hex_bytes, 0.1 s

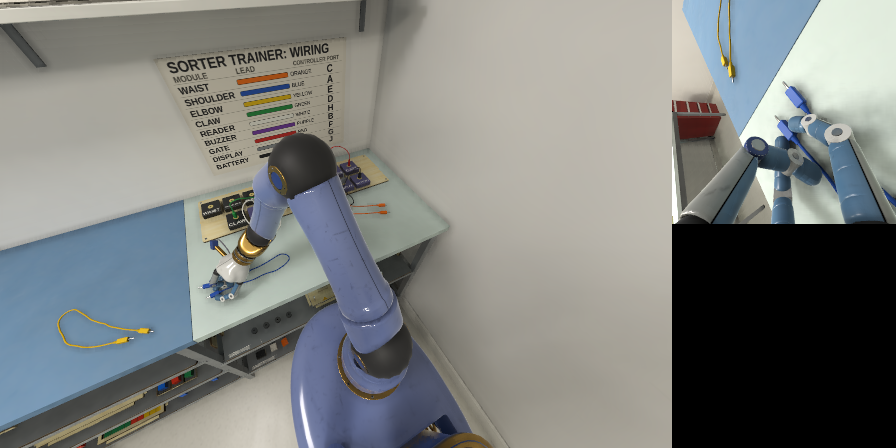R -356 638 270, -64 68 -37, 59 74 34, 24, tips 0 28 102, 15 6 146, -15 6 146. Base. Camera 654, 0 77 64, 100 0 0

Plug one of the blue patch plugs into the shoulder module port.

800800800800800800D8680080080078079C7DB88179B7DB800800800
